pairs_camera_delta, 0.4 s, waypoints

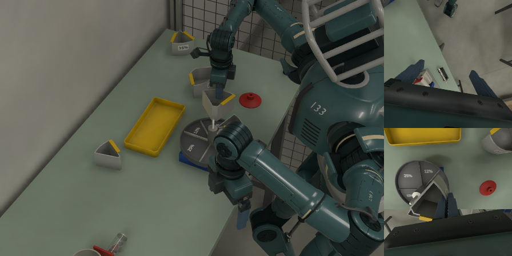R 87 -107 1839, 0 71 71, 21 -69 69, 3. L 80 171 1309, -1 70 71, 47 63 -62, 110. Base. Camera 1390, 1 -71 -71

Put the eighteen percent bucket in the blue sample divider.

R: position x=-2 y=+33 z=+29 rotation rx=-0.2 ry=-0.1 rz=+0.1 grip=-3 | L: position x=+0 y=+0 z=+0
